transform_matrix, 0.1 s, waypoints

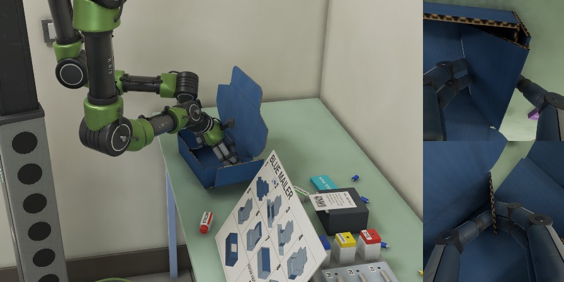R 499 -102 58, 47 -41 -78, -65 -76 0, 0, tips 0 -6 144, 12 7 146, -12 8 145. L 465 98 49, 25 -9 -96, 9 99 -7, 49, tips 0 28 144, 12 -41 146, -12 -36 146. Base. Camera -296 -1551 1043, 39 79 -48, 90 -44 0
right matrix: 0.593 -0.653 0.470 0.499 -0.510 -0.757 -0.408 -0.102 0.622 0.002 -0.783 0.058; gripper: 0.000; thumb: 0.000 -0.006 0.144; index: 0.012 0.007 0.146; middle: -0.012 0.008 0.145
left matrix: -0.964 0.091 0.251 0.465 0.072 0.994 -0.087 0.098 -0.257 -0.066 -0.964 0.049; gripper: 0.049; thumb: 0.000 0.028 0.144; index: 0.012 -0.041 0.146; middle: -0.012 -0.036 0.146
base: 0.000 0.000 0.000

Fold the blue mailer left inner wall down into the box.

right matrix: 0.604 -0.654 0.456 0.497 -0.512 -0.757 -0.406 -0.103 0.611 0.012 -0.792 0.047; thumb: 0.000 0.017 0.130; index: 0.012 -0.013 0.136; middle: -0.012 -0.012 0.135
left matrix: -0.958 0.087 0.273 0.466 0.073 0.995 -0.062 0.105 -0.278 -0.039 -0.960 0.038; gripper: 0.030; thumb: 0.000 0.027 0.144; index: 0.012 -0.038 0.147; middle: -0.012 -0.026 0.146
